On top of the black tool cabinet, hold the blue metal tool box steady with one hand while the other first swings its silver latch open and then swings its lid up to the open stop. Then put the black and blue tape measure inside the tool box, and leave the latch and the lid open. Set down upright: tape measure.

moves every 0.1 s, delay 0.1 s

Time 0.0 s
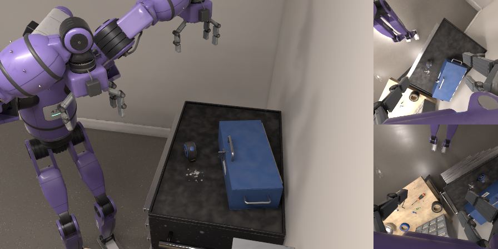C539 R437650437500600500582500557128e365627415 L507643534500600500582500557128e448612481

hold
R501505499 L501504499e511515495
R501514498501500501500e502513495 L502513498501500501500e528541488
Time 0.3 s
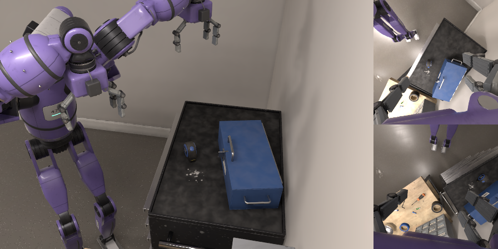C539 R437651437500600500582500557128e365628414 L507644534500600500582500557128e450614480

R502523497e503520493 L502522497e531551487
R502525498e502522493 L502525498e519539492
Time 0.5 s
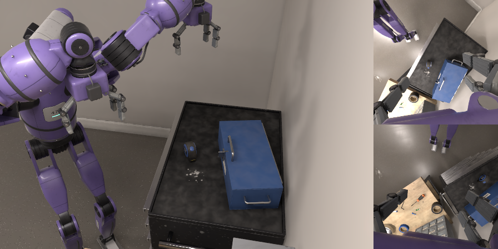C539 R437656437499600501582500557128e366632413 L508649533499600501582500557128e457625477

R499521501e501521494 L500522501e509525496
R497513503499500499500e501517496 L497515504e505517499
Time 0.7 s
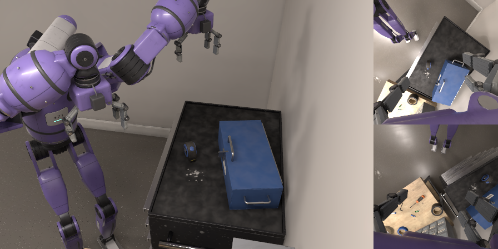C539 R438662436499600501582500557128e366637411 L508654532499600501582500557128e459631476

R497505504e501511499 L496507504499500499500e502511502
R499501502
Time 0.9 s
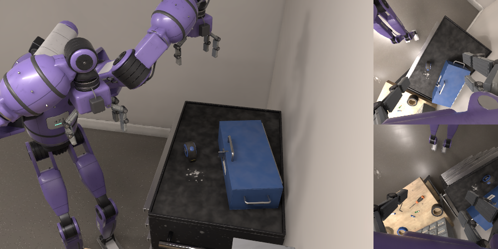C539 R437663437500600500582500557128e367640411 L507656534500600501582500557128e460634476

L500499500
hold
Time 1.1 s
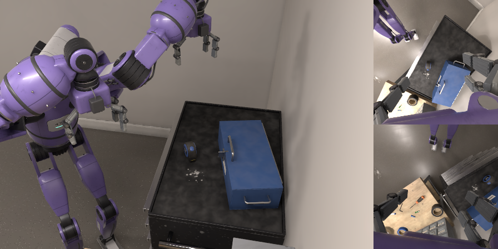C539 R437662437500600500582500557128e367640411 L507655534500600500582500557128e459634477

R500502500500500500500 L500502500
hold
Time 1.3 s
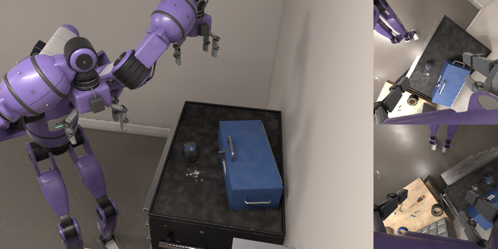C539 R437663437500600500582500557128e367640411 L507656534500600500582500557128e460634476

R502502500501501500500 L502499497500500501460e498496501
R505504499503504500500e497496501 L504494492500499503460e494489504
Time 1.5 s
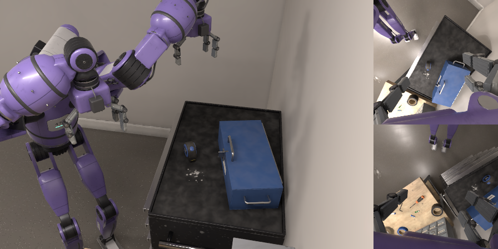C539 R437663437500600500583500556128e367640411 L507655533499600500582500557128e459633477

R510509498507509500460e496493502 L508490484500499506460e489480508
R516514497512515501460e497495502 L514488473499499509500e485469516
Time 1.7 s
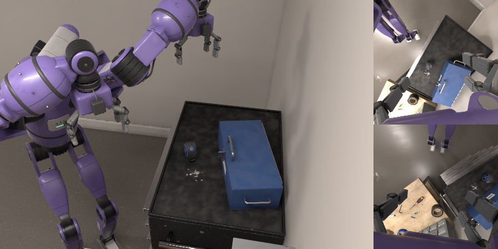C539 R439665437500600505586498551128e366638412 L509653530495600500582504558117e457629478

R523520496516520501460e500499501 L518492463499500511460e485466521
R529524495518524501500e504509497 L519503456498502510460e491475519
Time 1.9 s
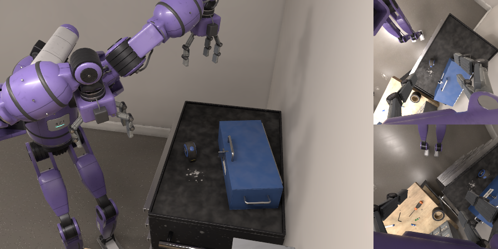C539 R444669436500599517593494537128e366638412 L513651522486599500581511558078e454622483

R532526495520527500500e507521492 L517518455498506507464e496489508
R533527495522528500460e506527489 L513534460497511502500e495504492
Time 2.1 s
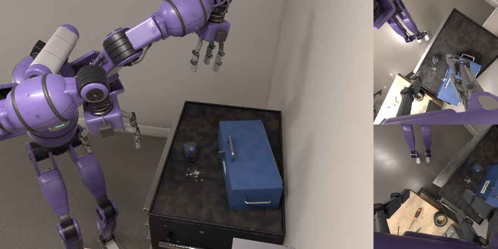C539 R451674435504595531598490517104e368642411 L516654513480598500582517554046e453619485

R533528494522529500460e505530488 L508547466497516497500e489514479
R533527495522529501460e504535487 L504556475497521491500e479516472
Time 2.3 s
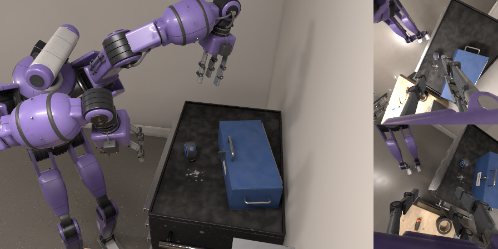C539 R458680434512589544599490493088e369648408 L518664505481598500588517544042e451622481

R533526496522528501460 L502558482497525487500e470516470
R533525496522528500460 L500557487498527483500e466515472
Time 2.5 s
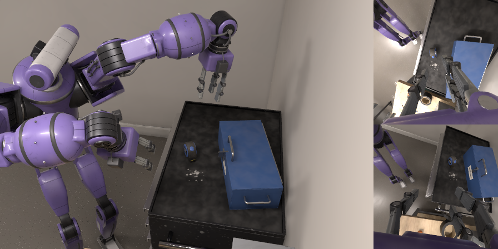C539 R465686433521581555596494472082e370655406 L519677501490599500596510527042e445626474

R534526495521529500460 L500554491499526483500e469524470
R534525495521529500460 L501548494500522485500e478527474
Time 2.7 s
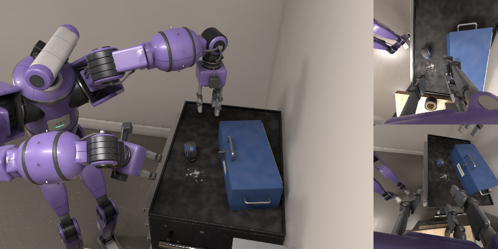C539 R473691432533572561587501451046e370662404 L519689499502600499600498507042e439630468

R535525495522529500500 L502539497500516489500
R535526495522529500500 L502527499500509494500
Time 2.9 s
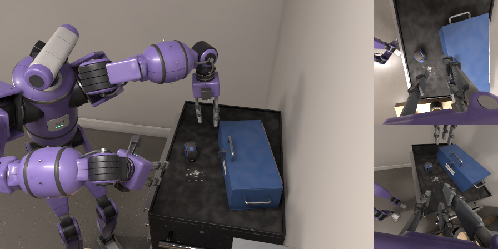C539 R480697430546562563575511435026e369669402 L519698498511599499599489494042e435635464

R535524496522529500500 L501515500500504497500
R535523496522529501500 L500506500
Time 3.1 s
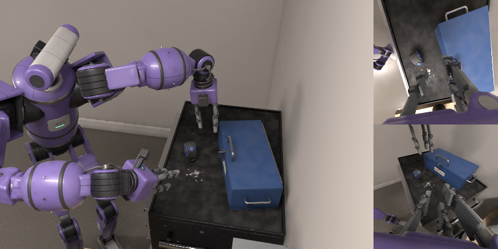C539 R488702429559552561560523423026e368675401 L520702498513599498599487490042e435636463

R535524496521529501500
R535524496521529500500
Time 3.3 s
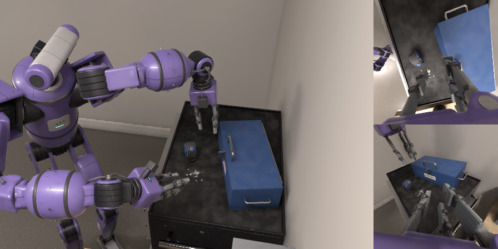C539 R495707428571544555542537417026e368680400 L519702497514599498599486490042e435637463

R536523497522529500500
R536522497522529501500
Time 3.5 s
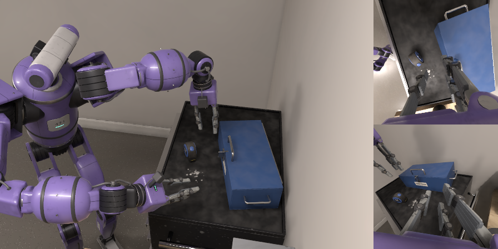C539 R503712427582536545524550417026e369684401 L519702497514599498599486490042e435637463

R538520498521528501500
R540520500520526500500
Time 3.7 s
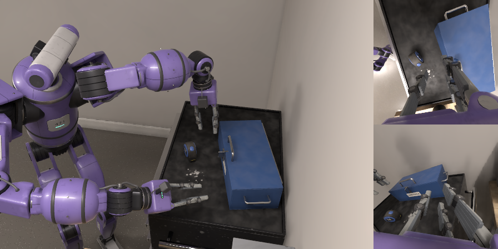C539 R511717426589531533506564423026e373685402 L519702497514599498599486490042e435637463

R540519500517523500500
R536518501513518501500
